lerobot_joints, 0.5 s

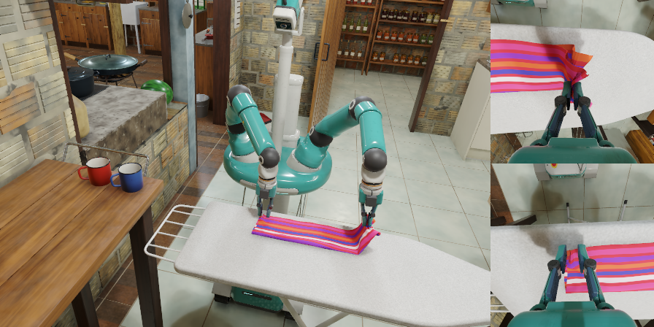R joints -29 51 85 -21 56 43, 502 36 899, 0 0 -100, 0 100 0, 20. L joints 12 35 70 -27 72 -4, 556 392 982, 0 10 -99, 0 99 10, 4. Torso joints 529. Camera 1598 198 1737, -85 -19 -50, -24 97 5
{"right_j1.pos": -29.3, "right_j2.pos": 51.3, "right_j3.pos": 85.0, "right_j4.pos": -21.2, "right_j5.pos": 55.6, "right_j6.pos": 43.2, "right_grip.pos": 21, "left_j1.pos": 11.7, "left_j2.pos": 35.0, "left_j3.pos": 69.9, "left_j4.pos": -27.0, "left_j5.pos": 71.5, "left_j6.pos": -3.8, "left_grip.pos": 4, "t1.pos": 528.9}

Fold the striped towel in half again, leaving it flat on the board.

{"right_j1.pos": -29.0, "right_j2.pos": 45.9, "right_j3.pos": 86.6, "right_j4.pos": -20.8, "right_j5.pos": 58.4, "right_j6.pos": 37.4, "right_grip.pos": 21, "left_j1.pos": 9.6, "left_j2.pos": 34.3, "left_j3.pos": 71.3, "left_j4.pos": -28.4, "left_j5.pos": 71.7, "left_j6.pos": -1.2, "left_grip.pos": 5, "t1.pos": 528.9}
